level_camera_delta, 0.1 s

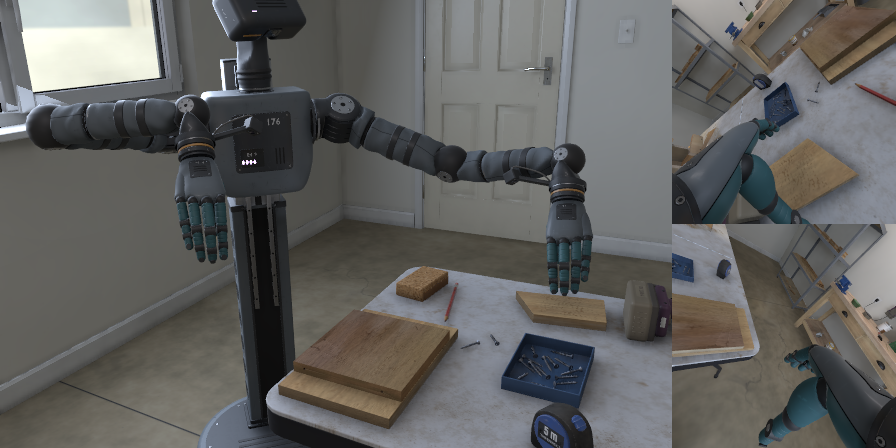R -207 319 917, 0 100 0, 26 0 -97, 96, tips 15 -12 123, 21 106 124, 4 106 125, -13 107 122, -28 104 102. L 392 445 1014, 6 100 -3, 35 0 94, 96, tips 15 25 115, 21 -119 116, 4 -120 117, -12 -121 113, -28 -115 94. Camera 520, -1 31 95, 100 4 0

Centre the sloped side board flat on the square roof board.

R500500500500500500500t500500500 L501512500t500499501i500503502m500502502r500502502l500502502
